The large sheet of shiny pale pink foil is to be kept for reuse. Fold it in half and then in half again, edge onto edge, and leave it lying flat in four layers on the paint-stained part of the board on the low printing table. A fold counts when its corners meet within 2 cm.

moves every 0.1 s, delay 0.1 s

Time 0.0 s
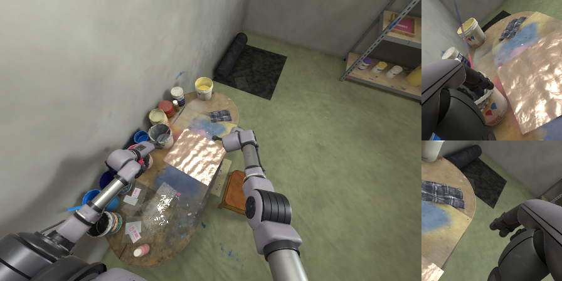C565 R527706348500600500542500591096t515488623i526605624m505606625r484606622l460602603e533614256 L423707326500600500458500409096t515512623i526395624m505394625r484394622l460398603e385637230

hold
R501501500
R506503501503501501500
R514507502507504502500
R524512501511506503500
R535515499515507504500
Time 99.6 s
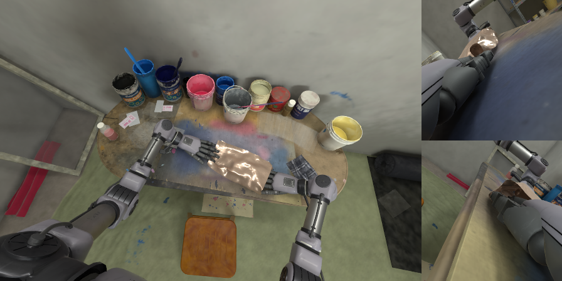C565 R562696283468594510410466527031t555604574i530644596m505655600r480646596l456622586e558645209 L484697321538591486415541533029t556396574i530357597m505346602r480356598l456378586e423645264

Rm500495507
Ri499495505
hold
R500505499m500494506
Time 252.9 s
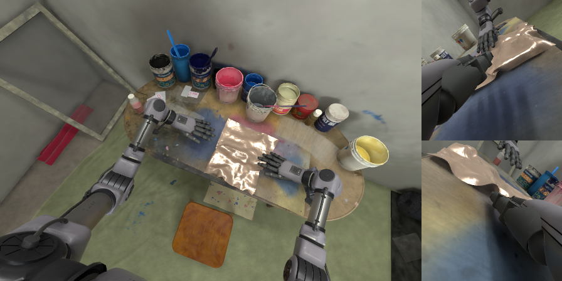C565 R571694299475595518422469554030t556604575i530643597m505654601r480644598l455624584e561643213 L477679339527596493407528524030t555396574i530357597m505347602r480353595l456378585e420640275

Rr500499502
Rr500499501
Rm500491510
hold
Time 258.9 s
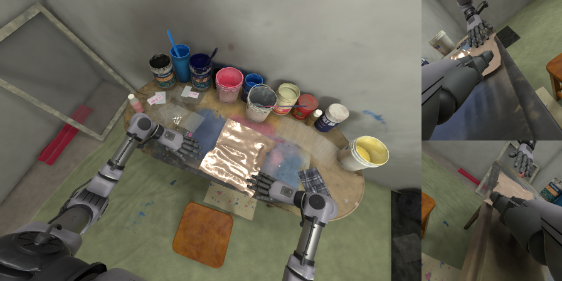C565 R558693275479597512415476547029t556604575i530642598m505654601r480643599l455624584e550650192 L462681321520598493408521532029t556396574i530357597m505346602r480356598l456380588e401640261

Ri499494506 L507499501500499500500t499500500
Ri499493506m500478519r500500501 L521497505500498500500
Ri499494506r500500499 L532496509500497501500t499500500
Rr500501498 L538494510500497501500
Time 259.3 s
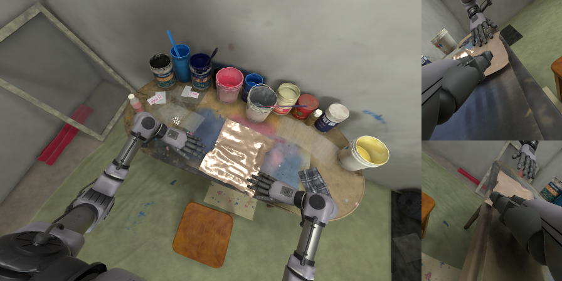C565 R558693275479597512415476547029t556604575i530642598m505654601r480644599l455624584e550650192 L468681323520598494407521530029t555396574i530357597m505346602r480356598l456380588e405642261

Ri499495506 L539494511500497501500t501500500
Rr500501498 L539494511501497501500
Rm500477519r500501497 L539496510501497501500
Rr500502497 L539500510500497501500
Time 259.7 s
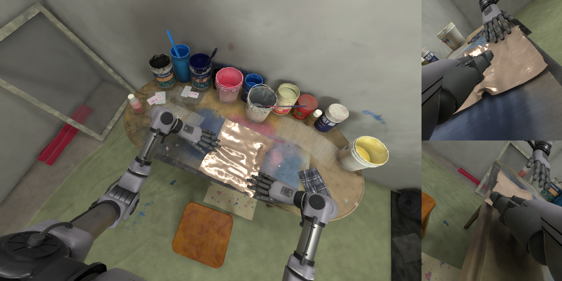C565 R558693275479597512415476546029t556604575i530642598m505654601r480644599l455624584e550650192 L484678328519598495405519526029t556396574i530357597m505346602r480356598l456380588e424645265

Ri499495505m500477520r500502496 L540504509500496501500
Rr500502495 L539506509501496501500
R502510495r500503493 L535511507501496501500
Ri499495505r500503494 L527519505501497501500
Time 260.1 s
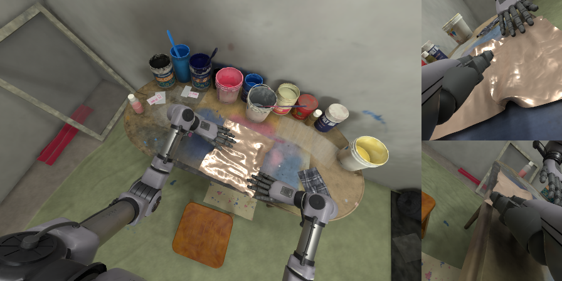C565 R558693275479597512415476547030t556604575i530643598m505654601r480645597l455624584e550650192 L500680333517598496404518521029t556396574i530357597m505346602r480356598l456380588e442644267

Ri499496505m500476521r500500501 L516529504501498500500
Rr500497505 L504535505
Rm500475521r500498504 L495532510500499500500
Rr500499502 L487518522500498500500
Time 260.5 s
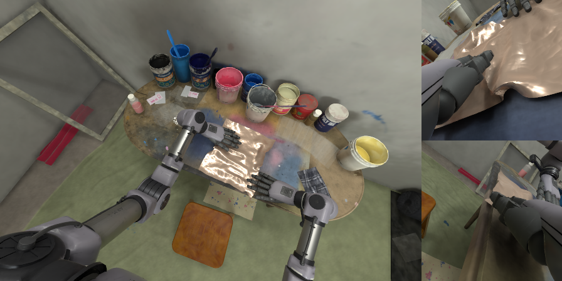C565 R559693275480597512415476547030t556604575i530643597m505655600r480645597l455624584e550650192 L507692335518598496403518519031t556396574i530356596m505344599r480355597l456380588e450642269

Rm500474521 L479511532501496502500
L475507539501494503500i499505506m500507508
Rm500474521 L474502540500493504500i499504505m500508510
Rm500473522 L473492539499490505500l500499498
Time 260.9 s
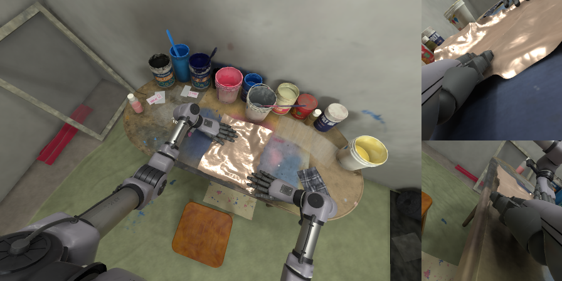C565 R559693277480597512416477550031t556604575i530644597m505655600r480645597l455624584e549650193 L502694346521598498404521521035t556396574i531352590m505340593r479351592l456378586e447637279

Ri499495505m500472523r500499501 L477482525i499508509m500507509r501506508l499498496
Ri499495505 L484472508i500504505m500508509r500504504
R501506491i500496503 L487469495i500501501m500502502r500501501l499497496
R502495497496499494500 L486477481499502501500i500498498m500499499r500498498
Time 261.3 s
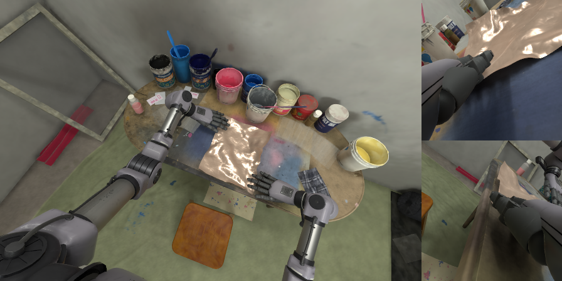C565 R559693276480597512416476548029t556604575i530642598m505654601r480644598l455624584e550650192 L493685357518598498402518513027t556396574i530359599m505350605r480358600l456379586e444632286

R504485502496500494500m500474521 L483486469500505500500m500497496l500499498
R505478506497501495500i500502498m500478517 L483492464500506500500l500498498
R506474510i501504496m500481512 L484494463499507500500r500499499
R505471514498502497500m500492504 L483495462499507500500r500499498l500498498
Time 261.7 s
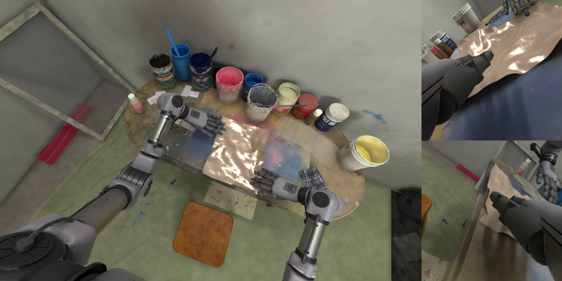C565 R560685278483598510415480549016t556604575i530640600m505631621r480644598l455624584e551650194 L487678345517599498403517519029t556396574i530357597m505347602r480355598l456378586e435639278

R502476521i500503498m500514490 L484497464499506500500m500499500l500498498
R498488530499502499500m500522485 L486502465499505500500
R496498537499503500500m500519486 L490505467499504500500r500499498
R496501541500504500500i500500499m500510491 L492506468499504499500
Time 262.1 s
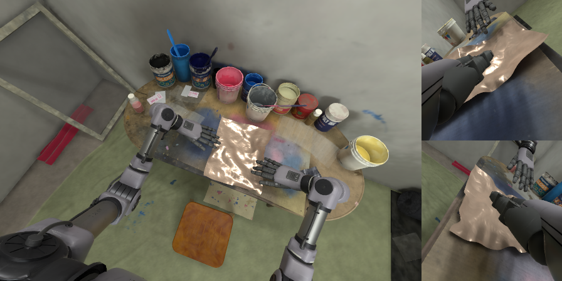C565 R561677288485598509416482552025t556604575i530644597m505643612r480644598l455624584e550648204 L481678329516599496405517527029t556396574i530357597m505346602r480357599l455377584e425644268

R497502541i500501498m500508492 L493507469499504499500
R497503539500503499500 L492509469499503500500
R497509533501503499500i500501498 L493516474499503500500r500498497
R498519519 L496529486
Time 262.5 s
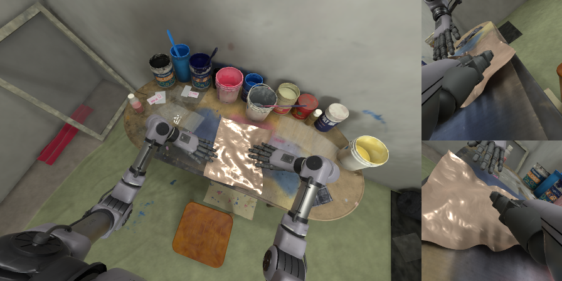C565 R559678305485598509419482556029t556604575i530642599m505653602r480644598l455624584e547644220 L477681316516599495407517531029t556396574i530357597m505346602r480357601l455377584e419647257

R502529507i500502497 L499534496500500500500
R506536503i500502497 L500531499
R514533502500501500500 L500521500
R526521503 Lm500504504
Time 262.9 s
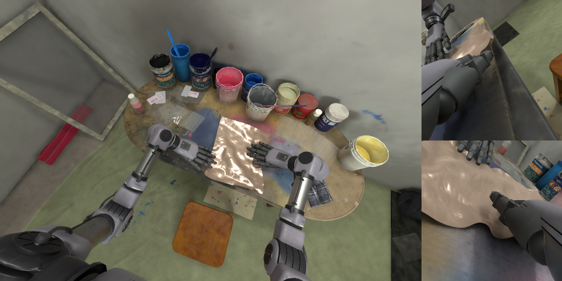C565 R560691309485598510419482556029t556604575i530642599m505654601r480645598l455624584e548641224 L477693315519598494407520532032t556396574i530355595m505343597r480354596l455377584e419648253

R538512502500503499500i500501499 L499509499i500502502r500501501
R546508501499504497500i500499501 L499508498i499504505m500507509
R546506499497505497500m500493508 Lm500509510r500502502
R545505499497505497500i500498502m500492510r501495506 Li499505506m500510512
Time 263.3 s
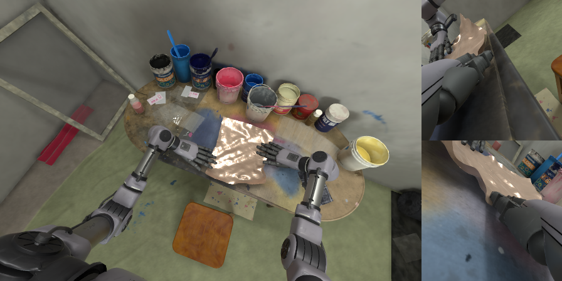C565 R575694311484598513421479557034t556604575i531647593m505659595r479648593l455624584e559637227 L477694315521598494408522532033t556396574i531354593m505341595r480353594l455377584e419648253

R541500497497505498500i500497503m500491510r501494507 Li499505507m500511513
R535489495i500497503m500492509 Li499504505m500512514r500503502
R525478494498503498500i500497503m500491510r501495505 Li499505506m500513515r500503502
R516471494i500501498m500493507r500499501 Li499505506m500514515r500502501
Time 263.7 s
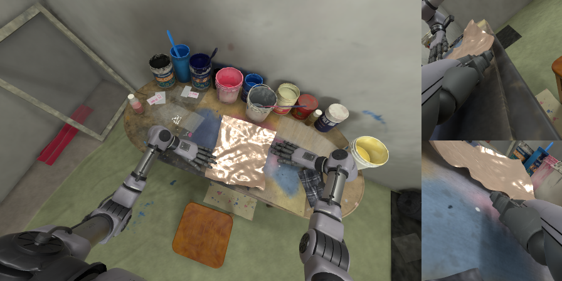C565 R590690311485598512423480561028t556604575i530642599m505651604r480643599l455624584e570630230 L477693315522597494408522532033t556396574i531354594m505342596r480353595l455377584e418648253

R507477495499501500500i500503496m500501499r500502498 Li499506507m500514515r500501500
R503488497m500504496 Li499506508m500515516r500500498
Rm500505495r500502498 Li499507508m500516516r500500498
Rm500503497 Li499506507m500517517r500499496
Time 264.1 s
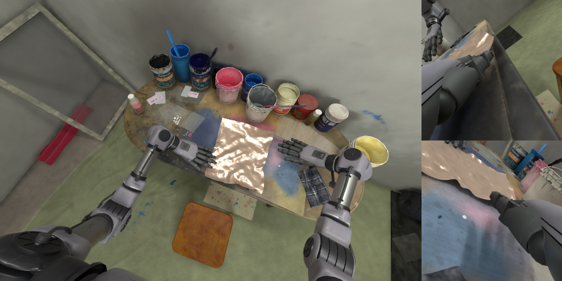C565 R593682309485598512424481562028t556604575i530642599m505651604r480644598l455624584e572630228 L477693315522597494408523532032t556396574i531355595m505343597r480354596l455377584e418648253

Lr500498496
Li499505506m500518518r500497494
Li499506506m500519518r500501502
R499500498 Lm500520519
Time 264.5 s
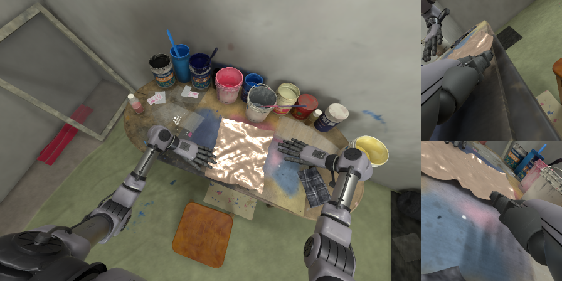C565 R593682310485598512424481562029t556604575i530642599m505653602r480644598l455624584e572630228 L477693315522597493408523531032t556396574i530355595m505343598r479351591l455377584e418648253

Lm500521520
Li499507508m500521520r500502503
Li499507508m500522520
Li499508508m500522521
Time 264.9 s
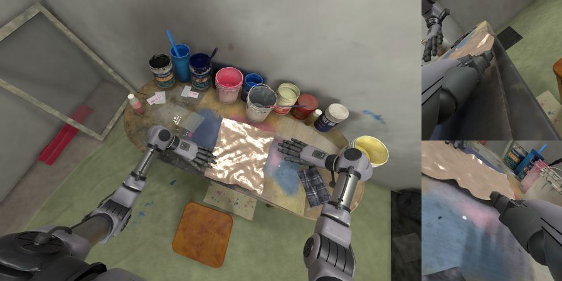C565 R593682309485598512424481562029t556604575i530642599m505653602r480644598l455624584e572630228 L478693315522597493408523531031t556396574i530356596m505344599r480354596l455377584e418648253

Lm500523521r500501501
Lm500523521r500501501
Lm500524521
Li499508508
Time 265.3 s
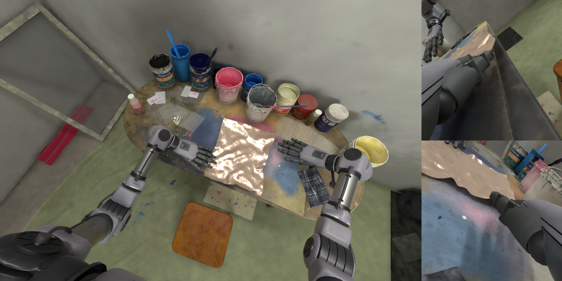C565 R593682309485598512424481562029t556604575i530642599m505653602r480644598l455624584e572630228 L478693315523597493408524532030t556396574i530357597m505345600r480355597l455377584e418648253

Lm500524521
Lm500525521
hold
R491500498500498500500 L496504500m500526522
R476498497500496500500 L498494503
R463496497500495500500 L499484507i499507507
R458495497499495499500 L499479509i500501501m500521516
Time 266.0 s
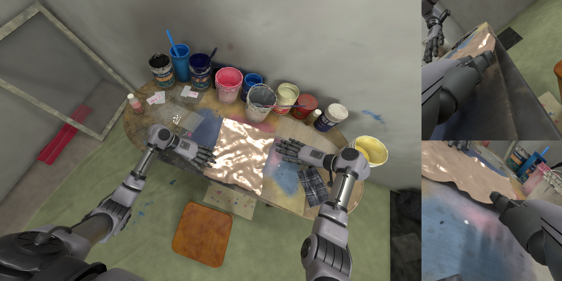C565 R589682309485598512422481560029t556604575i530642599m505653602r480644598l455624584e569632227 L478691315522597493408523532025t556396574i530362602m505350606r480355598l455377584e418648254

R458496498499494499500 L502478511i501495495m500514510
R459498498499494500500 L507481515i501493493m500504502
R460500498500493500500i500502498 L510488518500499502500i501494494m500484488
R460503498500493500500i500502497 L512496522500498501500m500481485
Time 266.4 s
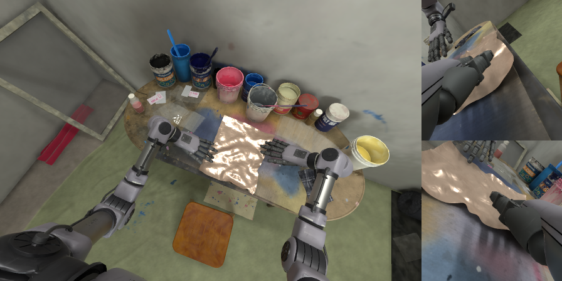C565 R571680308485598510417482553029t556604575i530642599m505653602r480644598l455624584e558638226 L479682320517598494407518532016t556396574i530360600m505370621r480355598l455377584e422647259

R459505498499493500500 L512501524m500481484
R458505498499492500500i500503497 L512503525500498500500
R465510499500493500500i500502497 L510512521
R478519501i500502497 L506526512
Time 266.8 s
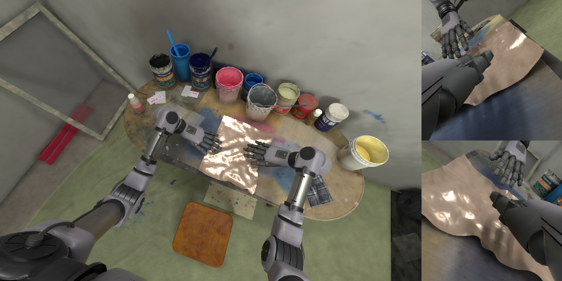C565 R554681307485599508412483544029t556604575i530642599m505653602r480644598l455624584e545641227 L484682329517598494406518529028t556396574i530357597m505348604r480355598l455377584e429645267

R494528498i500499500 L502533504m500500499
R508532493 L500529500
R521526488500502501500 L500518500
R531513484500503500500 L499512499m500502503
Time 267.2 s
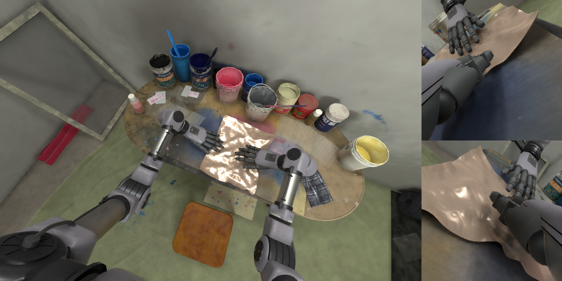C565 R549692306484598507411483541030t556604575i530643597m505655599r480645597l455624584e542641226 L486692333518598494406519529032t556396574i530355595m505343598r480354596l455377584e433644269

R539507477499504498500i500497504m500494507 L500508498501499503500m500506507
R542505474498504498500i499495507m500492510 Li499505507m500507509
R542505474498504498500i499494508m500491511r501495506 Li499506508m500508510r501505506
R540505475498504498500i499494508m500493509r501494508 Li499507509m500509511r501505506
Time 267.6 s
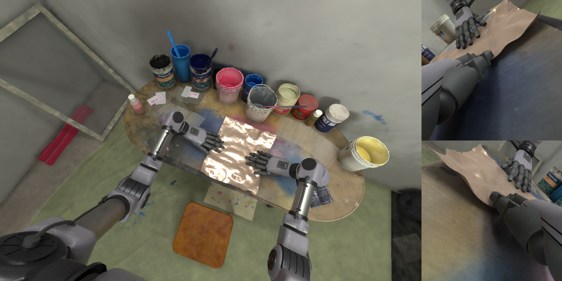C565 R562694300483598510413480545034t556604575i531647592m505659595r479649593l455624584e552643219 L486694333520598495407521529034t556396574i531353592m505341595r479352593l455377584e433644269

R539503475498504498500i499493509m500490512r501493508 L499504497i499508509m500510512r501506507
R537500476497503497500i499492510m500489513r501493508 L501500498i499508510m500510512r501506507
R529493481497502497500i499492509m500488514 L505491500i499509510m500508510r501506507
R518483488i499496505m500488513r501495506 L511479503500498504500m500509510r501505506
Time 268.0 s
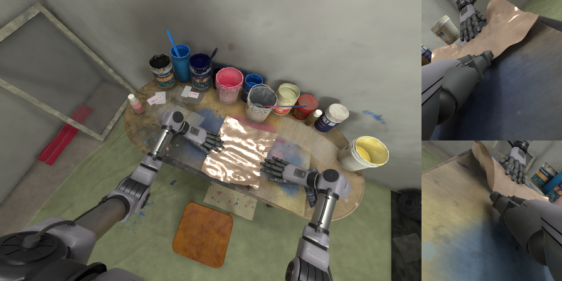C565 R577693292483598511415480549032t556604575i530644596m505657597r480645597l455624584e563643211 L487693333520598495407521529031t556396574i531355595m505344598r480355596l455377584e433644269

R507477495i499496504m500491509r500497503 L519471505m500507508r500502502
R501475499i500502498m500498502r500502498 L524469506500498502500i500497497m500500499r500498497
R497481502i500502497m500506494r500504496 L529477506i501495494m500495495r500496496
R492490502i501504495m500508492r500504496 L535490503m500494494
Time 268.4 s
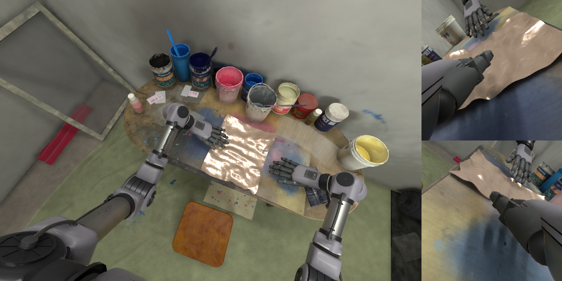C565 R582684289485598509415482550023t556604575i530639602m505645610r480641602l455624584e567642208 L494682335518598495406518527024t556396574i530362603m505352608r480359601l455377584e439643271

R489496503500499500500 L540499501i500497497
R487499503 L542502501
R487499504500499500500r500500499 L541501502501499501500m500499498
R486499505500499500500 L541501502
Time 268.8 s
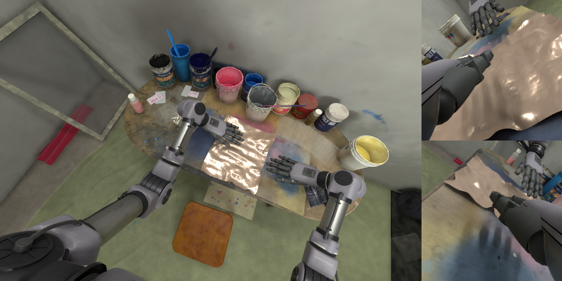C565 R578681290485598509415483550029t556604575i530643597m505653602r480645598l455624584e564643209 L510680336517598495405518527030t556396574i530356597m505346602r480355598l455377584e453639273

R487499504500498500500 L541502501i500500499
R489501503 L540504501500499499500m500499498
R490506502 L532513501i500500499m500498497
R491515500 L519527500
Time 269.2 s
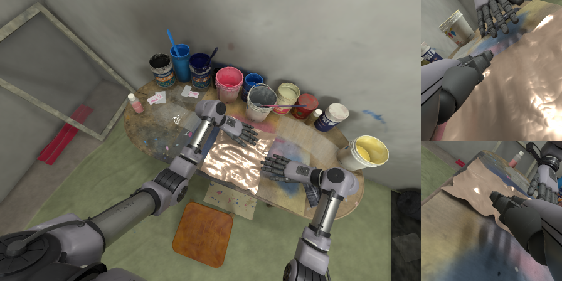C565 R573681291485599509414483548029t556604575i530643597m505653602r480644597l455624584e560644211 L527681337517598495405517525028t556396574i530357597m505348605r480355598l455377584e466633275

R493525496 L507533498i500500501
R495533491 L500530498501500500500
R495529482 L499521499
R494516471 Li500501500m500501501
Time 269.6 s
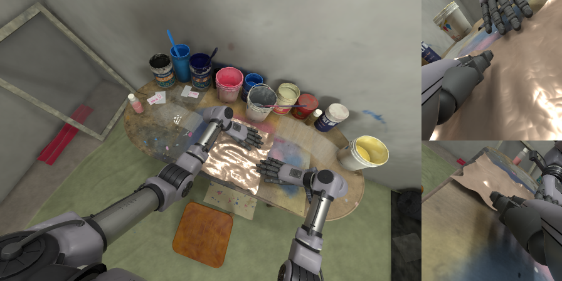C565 R570691290485598508414483548030t556604575i530643597m505654602r480644597l455624584e557645210 L533692337518598495405519525031t556396574i530356596m505344599r480355597l455377584e470630278

R491510457m500496505 Li500502502
R489507451i500496505m500494507r500499502 Lm500503504r500503503
R491498455r500496505 Li500503504m500504504
R495485465498496498500m500493508r501496506 Li499504505m500505505r500502502
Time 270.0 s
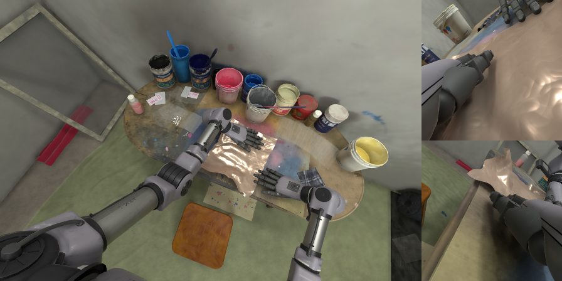C565 R567693278483598511416480550033t556604575i531646593m505658596r480648594l455624584e555649194 L533694336521598495406522527033t556396574i531354593m505342596r480353595l455377584e469630278

R500474478i499496505m500492509r501496505 Li499505505m500505505r501505505
R503467490i500499501m500497504r500499501 Li499505506m500506506r501505506
R503474496i500501499m500501499r500501499 Li499505506m500506505r501506506
R501488498m500503497 Li499504505r501506506
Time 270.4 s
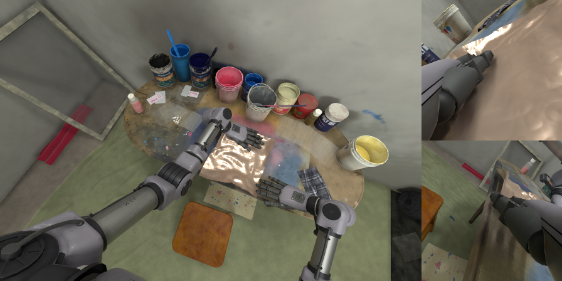C565 R566684268485598509414482548027t556604575i530642599m505650605r480643600l455624584e558649185 L534693336521598495406522526032t556396574i531355594m505343597r480353595l455377584e469630278

Li499505506m500504503r501505506
Rr500501498 L495508499i499506507m500504503r500504505
L495508499m500506506
R499500500 Li499507508m500505506r501506507
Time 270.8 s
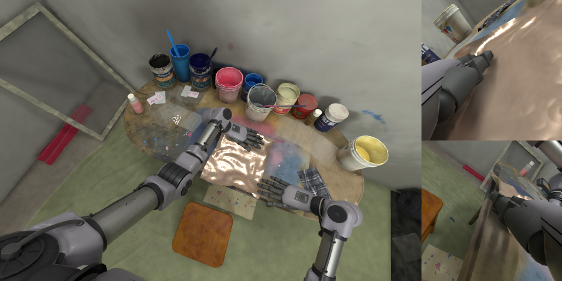C565 R567681268485598509414483548029t556604575i530643597m505653602r480645598l455624584e560648184 L533693336521598496406522526032t556396574i531354594m505343596r480353595l455377584e469630278

Rr500501498 Li499508509m500505507
R499500501 Lm500506508
Li499509509m500506509r501507508
Li499509510m500509511r501507508
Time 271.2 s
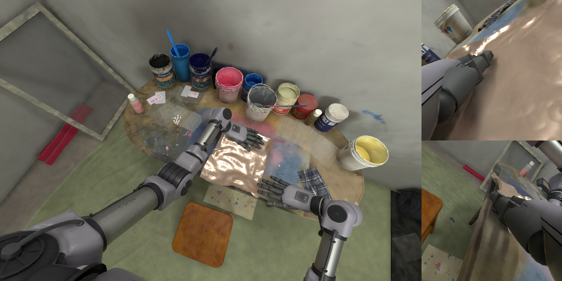C565 R567681268485598509414483547029t556604575i530643597m505653602r480642601l455624584e560648185 L534693336522598496406522526032t556396574i531355595m505344597r480354595l455377584e469630278

Rr500503497 Lm500510512r501507509
Li499509509m500510512r501507508
Rr500503496 Lm500510512
Rr500502497 Li499508508m500511512r501506506
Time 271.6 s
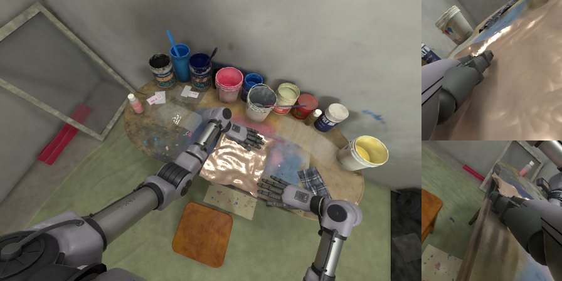C565 R567681268485598509414483547029t556604575i530643597m505653602r480644599l455624584e560648185 L534693337522597496406523526030t556396574i530357597m505344599r480355598l455377584e469630278

Rr500501499
Rr500499500 Lm500511511
R499500499r500499501 Lm500511511
Lm500512512
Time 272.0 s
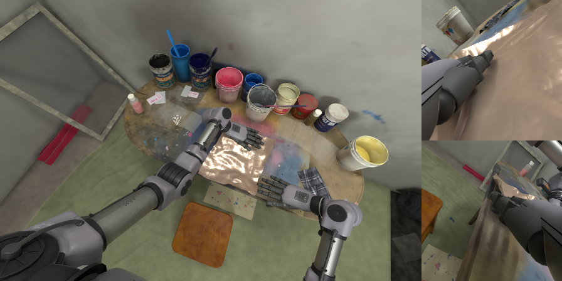C565 R567681268485598509414483547029t556604575i530643597m505653602r480646597l455624584e560648185 L534693337523597496406523526030t556396574i530358598m505345600r480356599l455377584e469630278

R499500499
Li499506507r501505504
R499500499 Lm500513512
Li499506506r501504504
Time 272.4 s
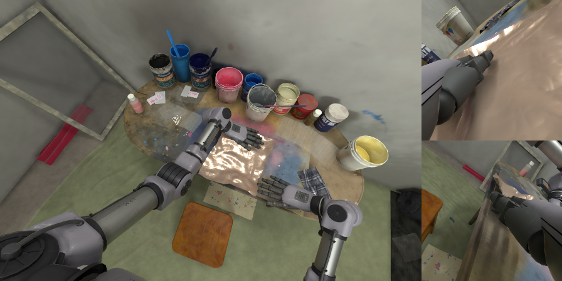C565 R567681268485598509414483547029t556604575i530643597m505653602r480645597l455624584e560648185 L534693337523597495406523526029t556396574i530358598m505345600r480356599l455377584e469630278

Li499506506m500513513
Lm500513513
hold
Li499505505
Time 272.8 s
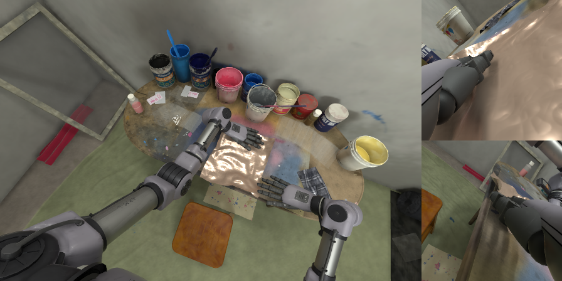C565 R567681268485598509414483547029t556604575i530643597m505653602r480645597l455624584e560648185 L534693337523597495406523526029t556396574i530358598m505346600r480357599l455377584e469630278

Lm500514514
Lr500503503
R500500500
R510495506500501500500 Lm500515515r500502503
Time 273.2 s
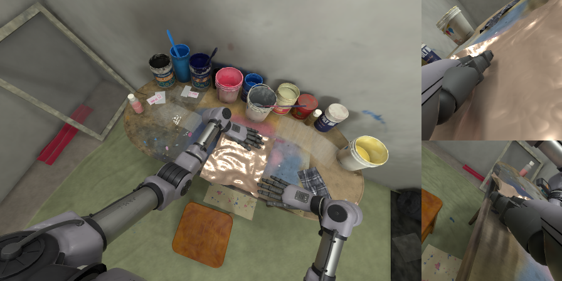C565 R567681268485598509414483547029t556604575i530643597m505653602r480645597l455624584e560648185 L534693337523597496406523526030t556396574i530357598m505345600r480356599l455377584e469630278

R522489514500502500500 Li499505505
R525489526500503500500 L494510499
R519494535500503500500 L492510499i499505505m500516516
R513499541500503500500 L491510500m500517516r500502502
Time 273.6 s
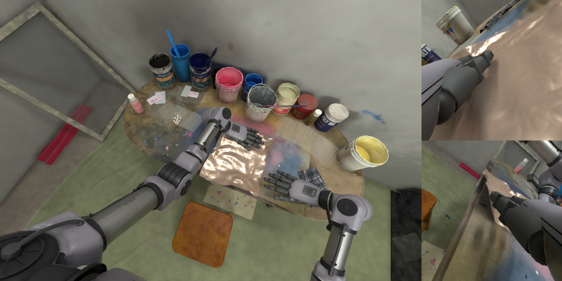C565 R574677274485598509415483550029t556604575i530643597m505653602r480645597l455624584e565646191 L534693337523597496406523526030t556396574i530358598m505345600r480356599l455377584e468630278

R510500542500504500500 L490510500
R509500542500504500500 L489509500
R509501542500504500500 L488509500m500518516r500502501
R505506540501504499500 L487509501
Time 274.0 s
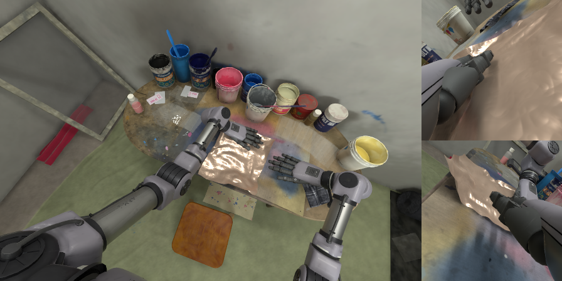C565 R580677292485598509418482554029t556604575i530643597m505653602r480645597l455624584e566642210 L533692337522597496406523526029t556396574i530358598m505345601r480356599l455377584e468630278

R499514538501504499500 L485509501
R495526527500504499500 L485509501m500518516r500500501
R495535515 L485509501
R497536504 L479510503499500505500i499503504r500499500
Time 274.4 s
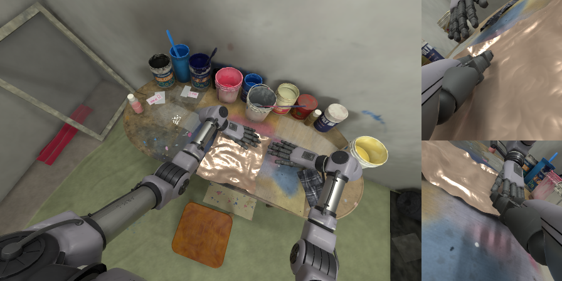C565 R581682307485598510421482558029t556604575i530643597m505653602r480645597l455624584e564636225 L530692339522597496406522526029t556396574i530358598m505346601r480357599l455377584e466630279

R499529499 L470511507499500503500m500518516r500500499
R498519498 L460511513499499503500i500502503r500500499
Rr500499501 L453510517500499503500r500500499
R497506498499501499500 L450510518500500503500i500502503m500518517r500499499
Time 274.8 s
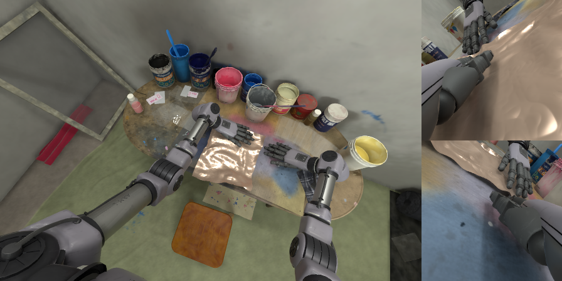C565 R581693309485598511421481558032t556604575i531645595m505657597r480647595l455624584e564634228 L522693342524597494406525525029t556396574i530358598m505346601r480356598l455377584e460631282

Rm500495506r500497503 L450510517499500503500i499504504
R497505498r500497504 L452509516i500503503
Ri500497503m500494507 L451508517500499504500i500503502m500519517
Rm500494507r500497504 L452508516
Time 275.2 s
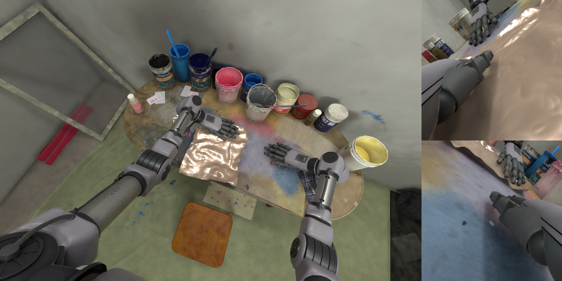C565 R581693309484598513421480559032t556604575i531645595m505657598r480646595l455624584e565634227 L504693351527596494407528525029t556396574i530358599m505347602r480355597l455377584e450628290

Ri500497504m500494508 L453506516500500505500i500501500
Ri500497504m500493508 L462493509499500504500i500501500
Ri500496504m500492509 L474477500499500502500i500503502
Ri500497503m500494507 L488472489499500500500i500497496m500511509
